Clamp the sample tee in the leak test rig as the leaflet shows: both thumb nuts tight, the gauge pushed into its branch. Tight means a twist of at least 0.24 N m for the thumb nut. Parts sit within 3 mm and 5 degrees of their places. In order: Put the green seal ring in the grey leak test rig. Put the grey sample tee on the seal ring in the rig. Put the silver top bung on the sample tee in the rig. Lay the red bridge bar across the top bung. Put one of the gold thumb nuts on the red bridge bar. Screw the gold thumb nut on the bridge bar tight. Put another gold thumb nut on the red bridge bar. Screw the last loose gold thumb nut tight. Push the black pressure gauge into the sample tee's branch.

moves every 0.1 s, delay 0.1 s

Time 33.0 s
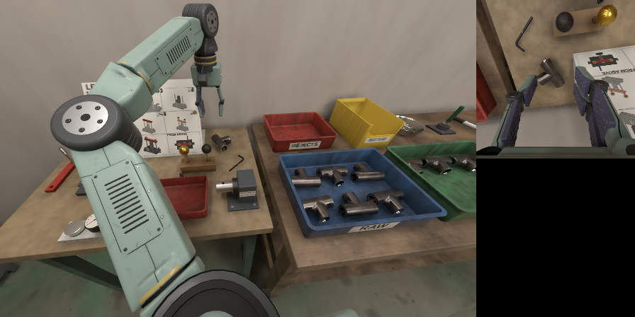C544 R477572386500600500400500502054e444542308 E483543

E558496
E586495
E598494
E587495
E557497
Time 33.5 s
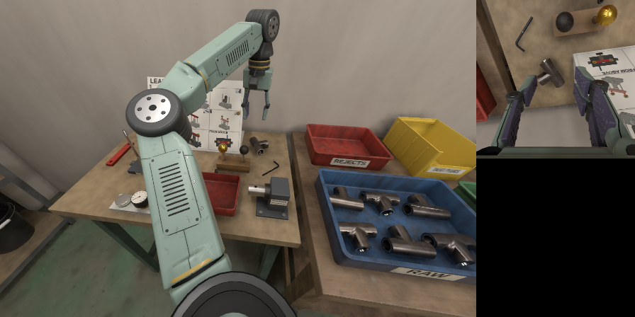C543 R525572385500600500405500532054e470543321 E500542

hold
hold
hold
hold
hold
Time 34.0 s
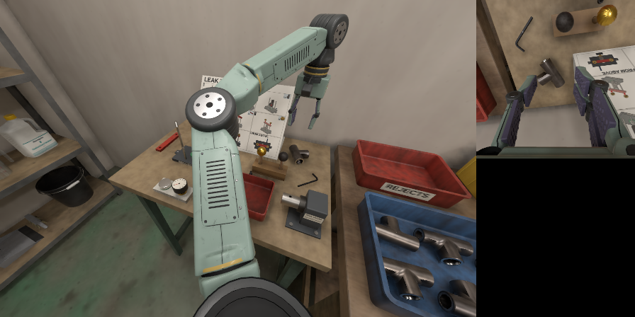C542 R555572377500600500413500550054e489543325 E511541

hold
R501502499501498500500
R502505498503497499500
R503509497505495499500
R504511496506493498500
R506513494507492498500
R506513494507491498500
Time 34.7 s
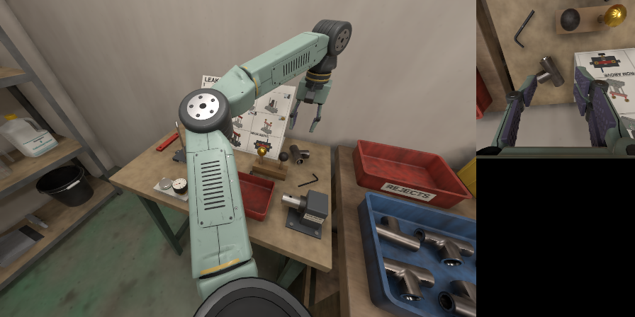C542 R557576376501600506410498544054e485543324 E511541

R505514494507490498500
R505515495508490497500
R505515495508491497500
R506514494508491498500e492507501
R506514494508491498500e495513504
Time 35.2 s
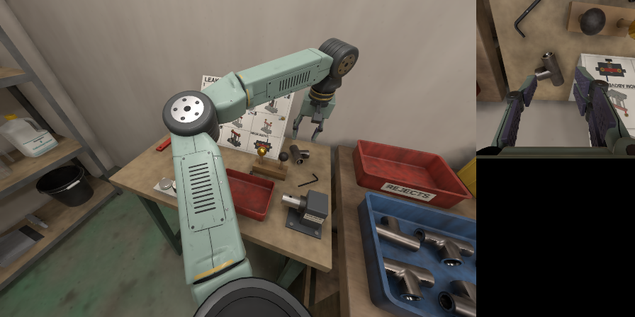C542 R560583373503598521404497527054e478544323 E511541

R506515495508490498500e495510503
R505514495508490498500
R505514494508491498500
R505514495508491498500e499509503
R504515497507491498500e501517507
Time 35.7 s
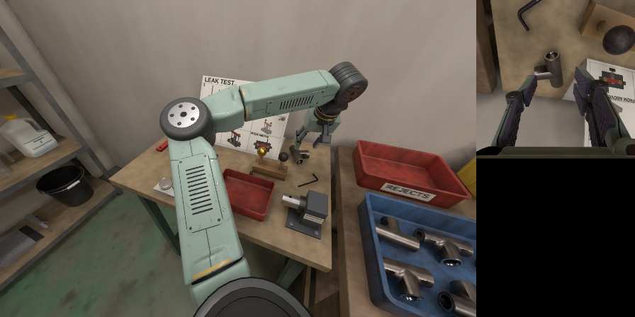C542 R563591370501593536400497509054e476547323 E511541

R504518499506492498500e502514506
R504522502505494498500e502509504
R503525507503496499500e501510504
R501527510e501514505
R500522511500500500500
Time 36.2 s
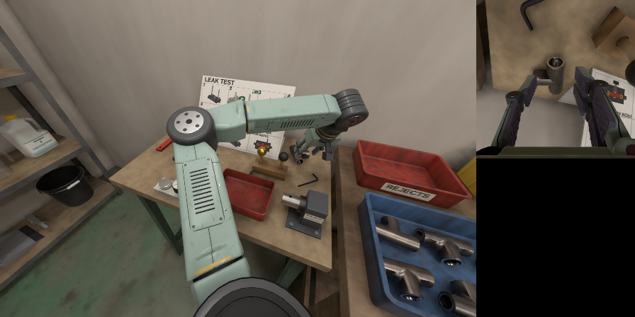C542 R565603372498589545400500496054e477555327 E511541

R499516508
R499508504
hold
hold
hold
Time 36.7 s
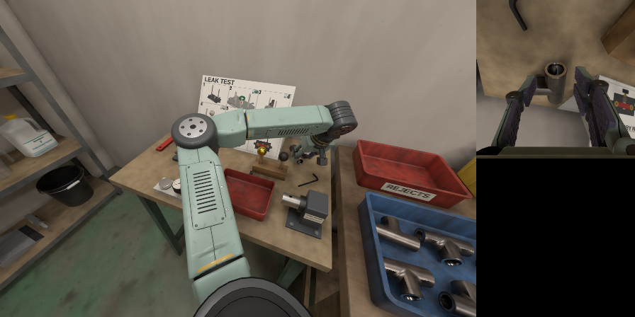C542 R565609374498589545400500496054e477558328 E511541

R500501500
R500503501
R500505502
R500505503
R500505503
R500505502
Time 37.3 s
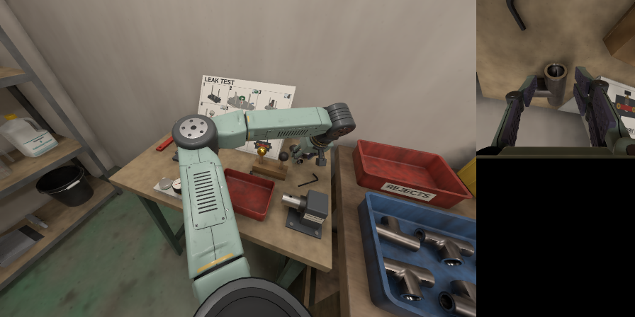C542 R565611375498589545400500496054e477559328 E511541

R500506502
R500506502
R500505503
R500505503
R500505503
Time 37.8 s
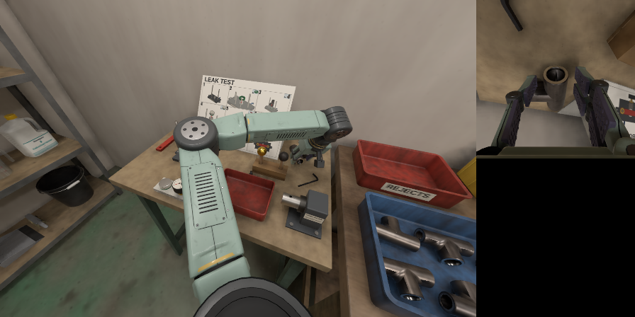C542 R564613377498589545400500496054e477560328 E511541

R500505503
R500505503
R500505502
R500504501
hold
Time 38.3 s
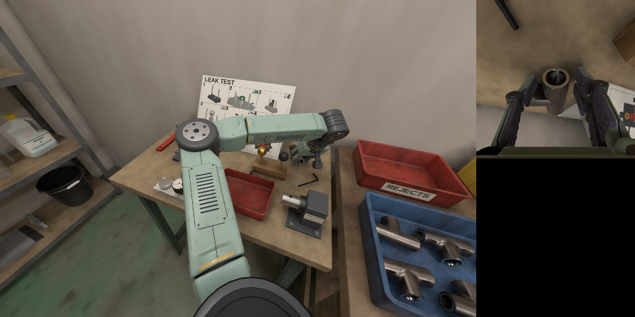C542 R564616378498589545400500496054e478561329 E511541

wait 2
R500500500500500500460
R500500500500500500460
R500500500500500500460
R500500500500500500460
R500500500500500500460
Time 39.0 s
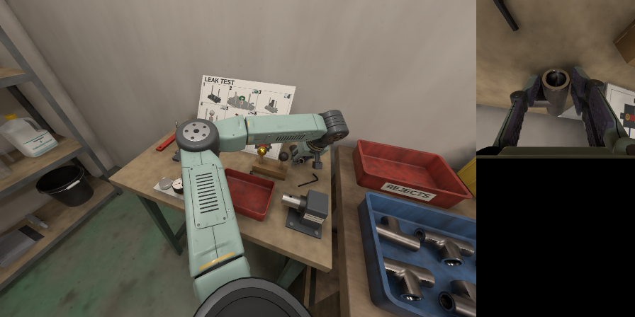C542 R564616378498589545400500496042e477561329 E511541

R500500500500500500490
R500500500500500500490
R500500500500500500490
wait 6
R500496500
R500491499
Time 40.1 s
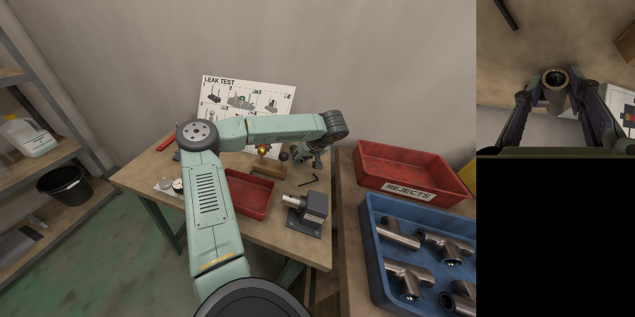C542 R564616378498589545400500496038e478561329 E511541

R500483498499500500500
R500478496499500500500
R500476495497499499500
R501475495497499499500
R500473494497498500500
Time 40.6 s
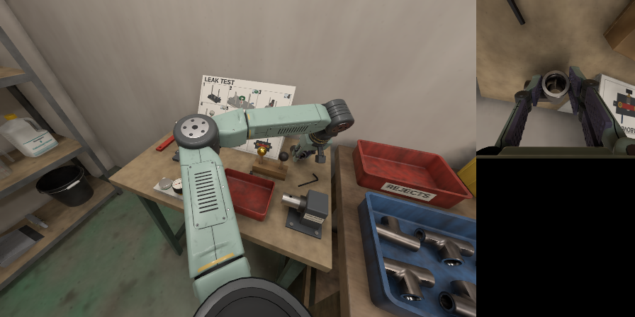C542 R564608376499591542400500496038e478558328 E511541

R501472493497498500500
R500473494497498500500
R500477495497498500500
R500483497
R500487497499499500500
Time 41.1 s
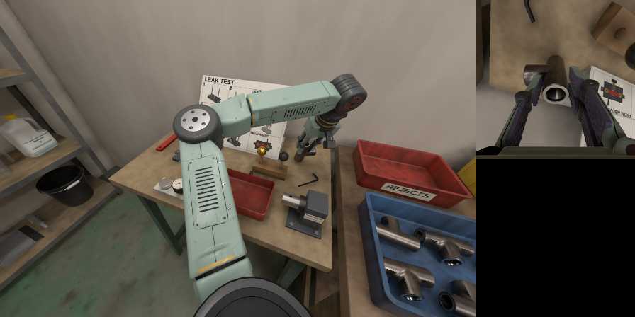C542 R565596373497593535400500492037e480552326 E511541

R500492498
hold
hold
hold
R500500499499500499500
R500502499498500499500
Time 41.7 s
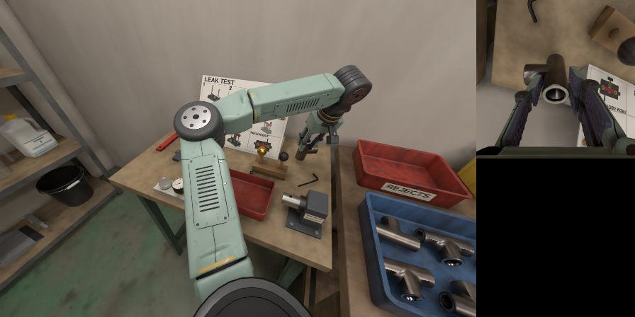C542 R565593373497594534400500492038e481550326 E511541

R500503500498500499500
R500503500498500500500
R500503499497500500500
R500503499497500499500
R500503499497500499500
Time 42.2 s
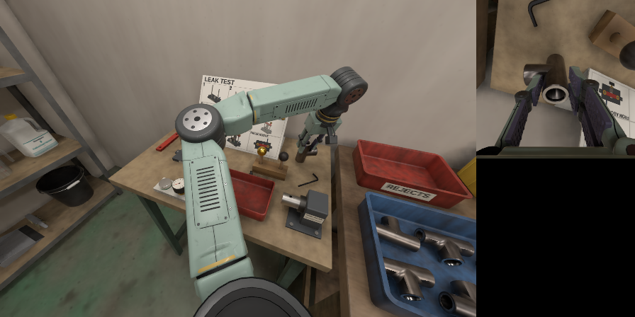C542 R565595373498596529400500492038e481552327 E511541

R500503500497500500500
R500503500498500500500
R500503499498500499500
R499503499
R499503500499500500500
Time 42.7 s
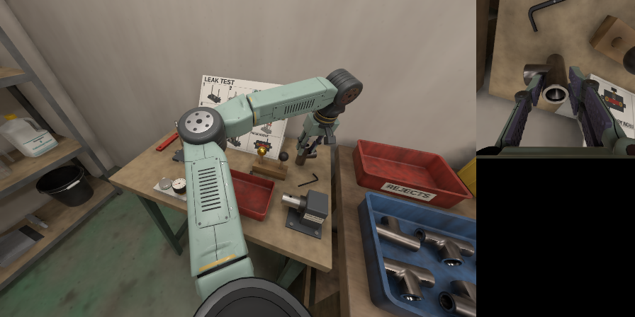C542 R565598372499597524400501492038e482554328 E511541

R500503500
R501503499
R500503499
R500502499
R500501500
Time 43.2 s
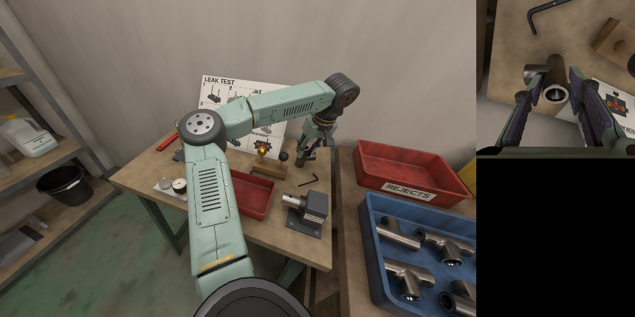C542 R565600372498597523400500492038e482555328 E511541

hold
R500498500
hold
hold
hold
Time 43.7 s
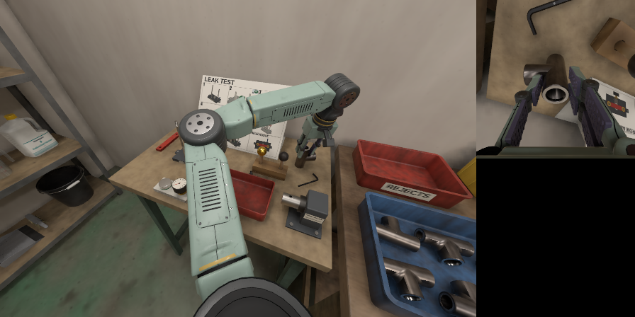C542 R565600372498597523400500492038e482555328 E511541

hold
hold
R499500500500500500514
R499500500500500500512
hold
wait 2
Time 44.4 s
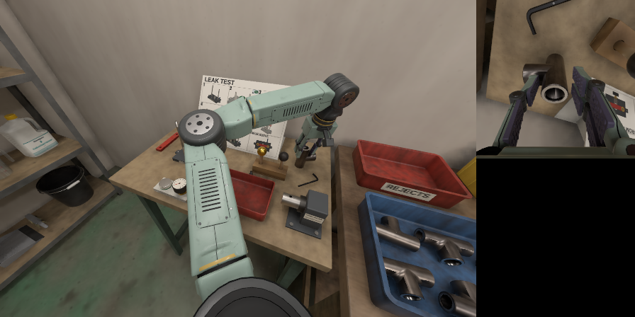C542 R565600373498597523400500492050e482556328 E511541

hold
R500501501498500500500
R500501501497500499500
R500501502495500499500
R499500503493500500500
R499501504492500500500
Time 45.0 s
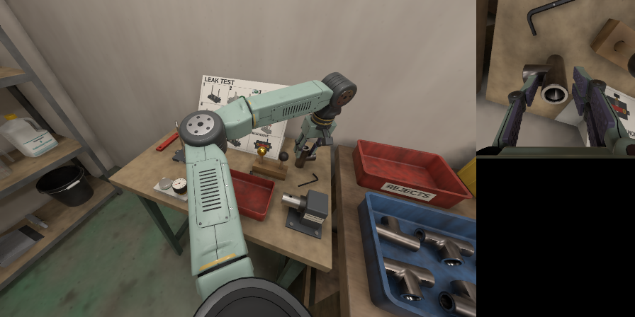C542 R564601373499598519400501492050e482557329 E511541

R500501504491500499500
R499501504492500499500
R499501504493500500500
R500501503494500500500
R500500502496500500500
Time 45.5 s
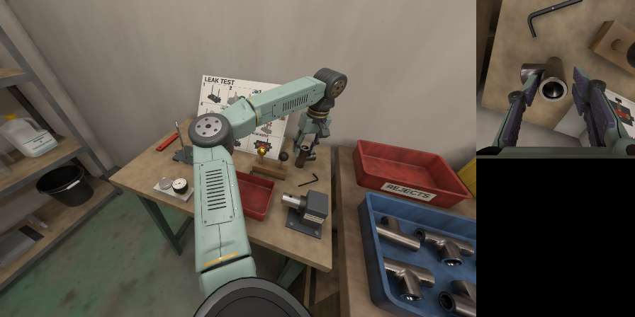C542 R564601375500600503400500492050e487559331 E511541

R499500501498500500500
hold
hold
R502500500500500500460
R503500500500500500460
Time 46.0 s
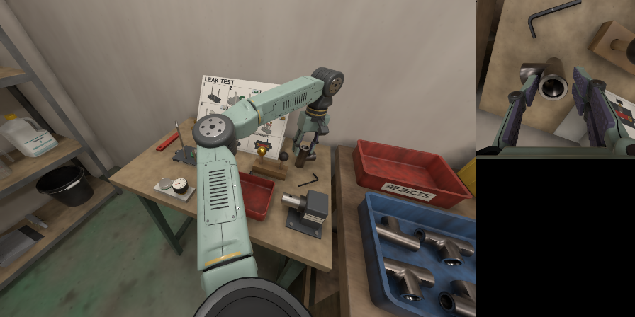C542 R564601376500600500400500492050e488559331 E511541

R503500500500500500460
R501500501500500500460
R500499501500500500462
hold
hold
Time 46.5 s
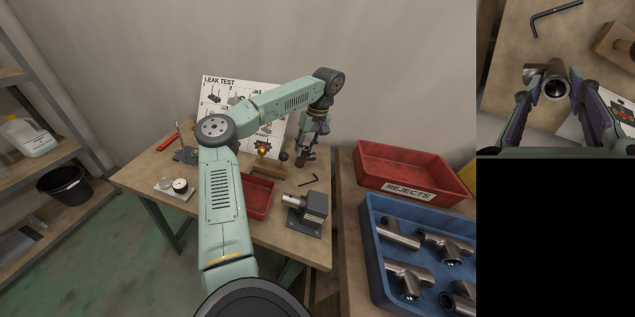C542 R565601376500600499400500492038e489559331 E511541

hold
hold
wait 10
R500492498
R500484496
R500475493501500500500
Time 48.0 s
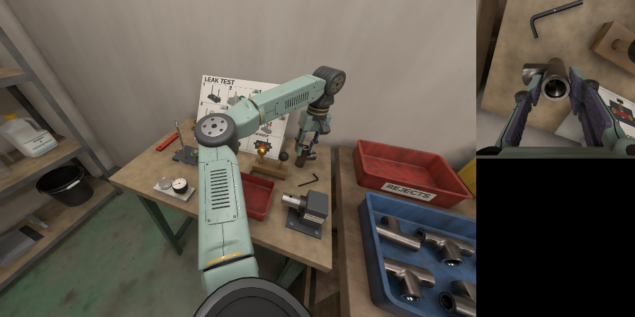C542 R565600375500600499400500492038e489559331 E511541

R499469490501498500500
R497469486501492499500
R496472482500486499500
R495477479500483500500
R494479478500481500500
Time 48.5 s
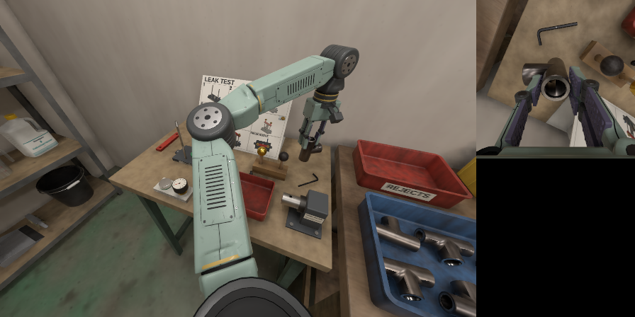C542 R563586368500600501403500477038e487552328 E511541

R494479477500481500500
R493480478499481500500
R493481478499481500500
R491482478500481500500
R490484480500481499500
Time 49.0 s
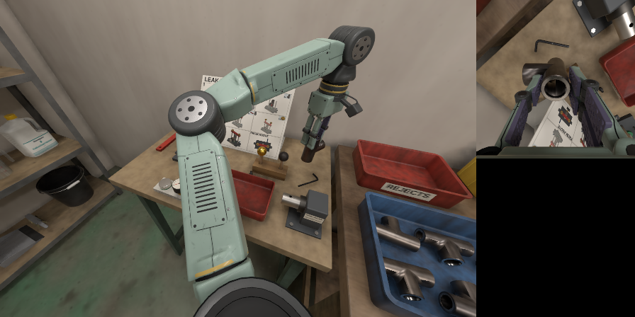C542 R560576357500600501417500445038e481544324 E511541

R488488483500481499500
R488491486499481500500
R489493488499481500500
R490494489500481500500
R489495490500482500500
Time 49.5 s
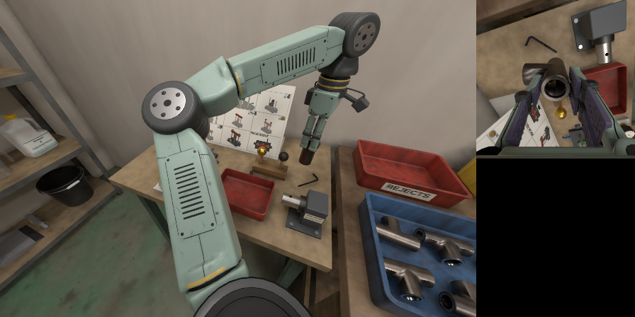C542 R554571348500600501444501417038e473537317 E511541

R488496490500482500500e487502495
R486496490500481500500e487506497
R486497491500481500500
R486497490500481500500
R486498490500481500500
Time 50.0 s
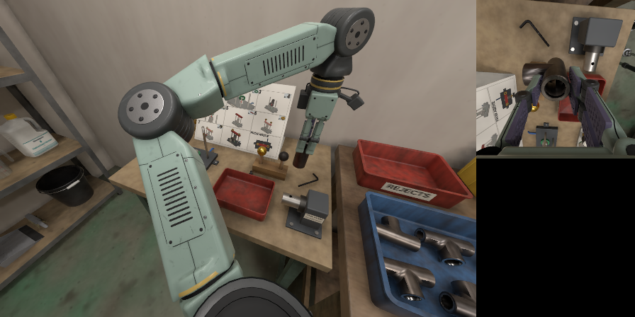C542 R547570343500600501472501404038e467537314 E511541

R485498491500481500500
R485498492500481500500e486504495
R485497493500482499500e487509498
R485498495500481500500
R485498495499481500500
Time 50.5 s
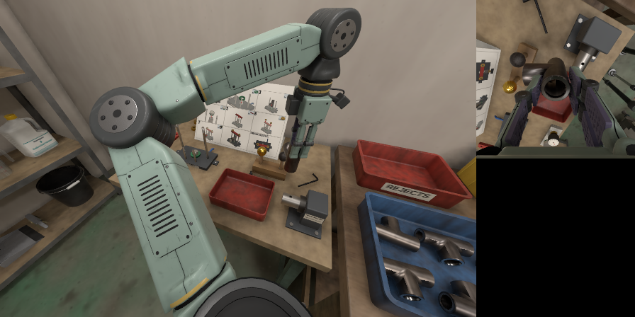C542 R539570339501600501506501400038e459538309 E511541

R484498496500481500500
R482499497500481500500
R480499498500481500500e485499487
R479498499500481500500e485509494
R479498501500481500500e486509494
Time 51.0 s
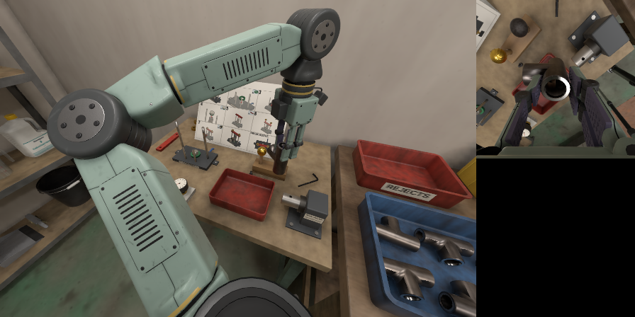C542 R530571337501600501541500409038e452536302 E511541

R480499502500481500500e488502489
R481499502500482500500e489496485
R481498503500481500500
R480499504500481500500
R480499504500481501500
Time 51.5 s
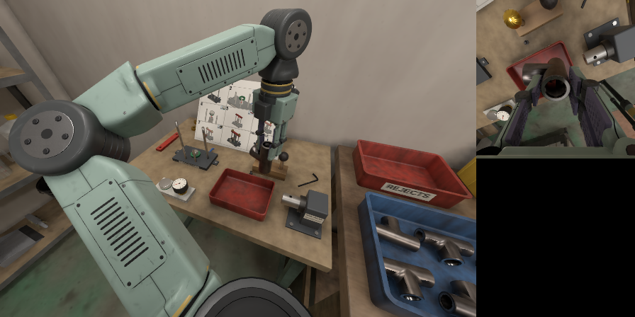C542 R519571339501600500572500431038e444537295 E511541

R479499503500481501500
R480498503500482500500
R479499503501481500500e489508492
R480499504501481500500e489512496
R480499504500481500500
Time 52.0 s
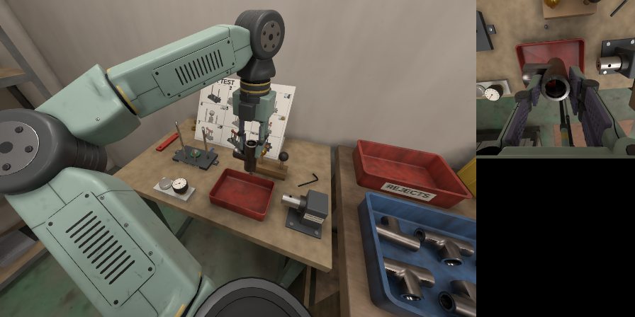C542 R508571340500600501590500457038e440537289 E511541

R480499504500482500500
R480499504500481501500e492507494
R480498505500481501500e492511498
R480498506500481500500e493505494
R478498506500481500500e494498488
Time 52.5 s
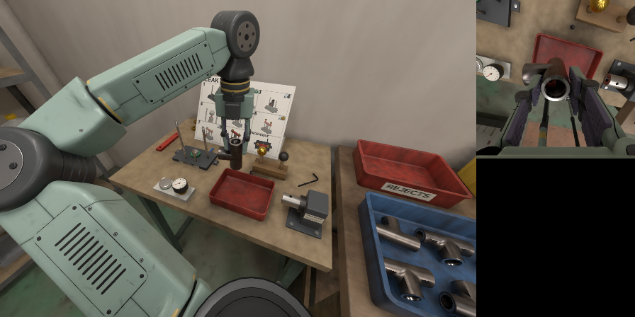C542 R498571343500600501600500491038e435541286 E511541

R478498507500481500500e495500491
R477498509500481500500e495503494
R477498510500481500500
R478498509500482500500
R479497509500482501500e497503497
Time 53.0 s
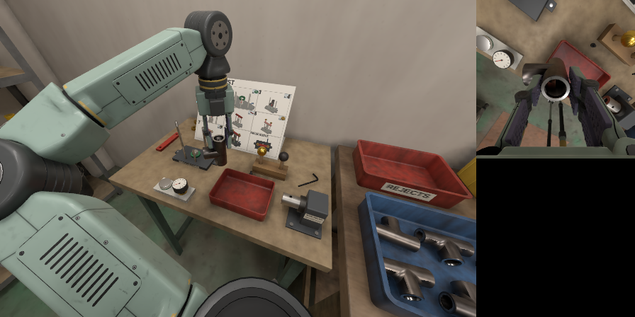C542 R486571347501600500597499526038e432542282 E511541

R479497510500481501500
R478497511500481500500
R477497511501481500500e498502498
R478497510501481500500e498504500
R478498511500481500500
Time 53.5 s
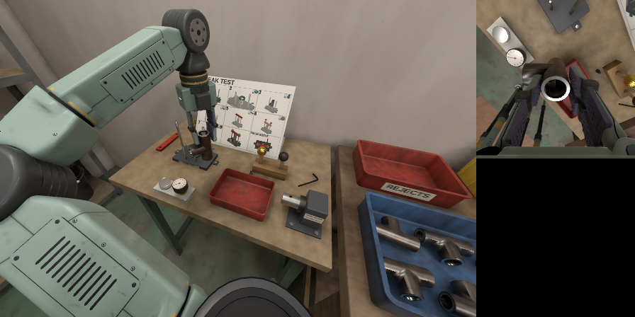C542 R474571353500600501582499557038e431543280 E511541

R478498512500481501500
R479497512500482501500
R479497515500482500500
R478497520500483500500
R476498525500485500500
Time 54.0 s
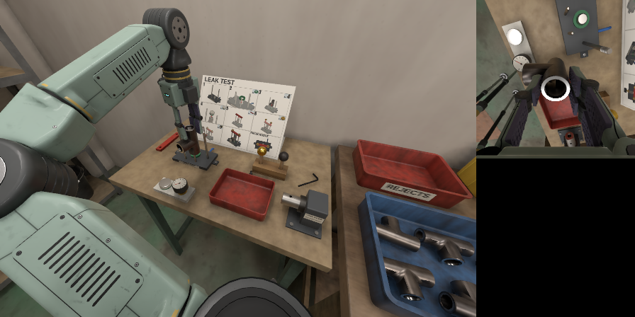C542 R463570360501600500558499582038e432542281 E511541

R476498530500487501500
R479498534501488501500
R485499537501489501500
R496503537501493500500
R506508535
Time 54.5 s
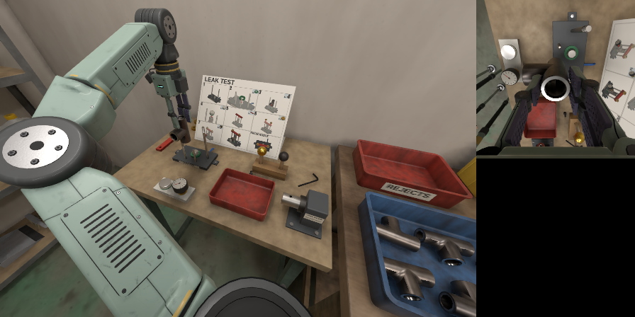C542 R452570377500600500537500593038e439541292 E511541

R508517525
R505524514
R501523505
R501517501
R501508499
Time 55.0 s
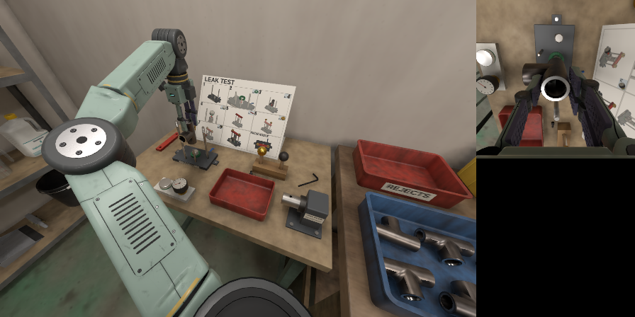C542 R454581387500600501537499593038e443546301 E511541

R501501499
hold
hold
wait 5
R501500500499500500500
R501502500
